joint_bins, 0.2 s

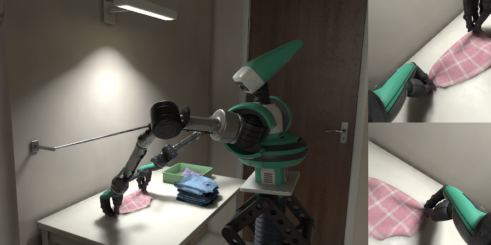R joints 82 16 -103 85 33 -60 97, 564 51 867, 12 15 -98, 99 -5 11, 0, tips 16 41 124, 22 51 126, 7 50 126, -12 47 122, -28 49 109. L joints -65 134 24 90 -31 1 152, 549 274 837, 1 -13 -99, -95 32 -5, 0, tips 11 -50 121, 21 -43 123, 2 -53 126, -12 -47 122, -28 -49 109. Torso joints 294. Base. Camera -242 1321 1414, 42 -90 -15, -91 -42 1

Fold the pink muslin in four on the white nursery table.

130 129 130 131 130 126 126 0 128 128 128 128 128 128 128 128 128 128 128 128 128 128 128 138 131 120 132 132 128 131 0 127 133 132 128 124 131 128 127 128 128 128 128 128 128 128 128 128 128 128
